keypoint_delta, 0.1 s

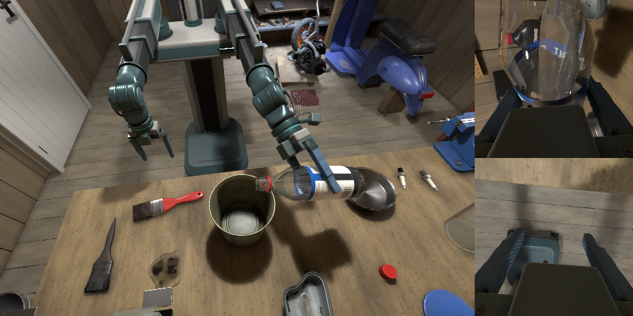R -288 570 448, 0 100 0, -99 0 -13, 80. L 175 434 232, 46 43 -78, -28 90 33, 71. Camera 1514, -3 80 60, 100 3 0

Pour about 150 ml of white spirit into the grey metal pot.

R500500500500500500500500500 L500499500513492503486509497
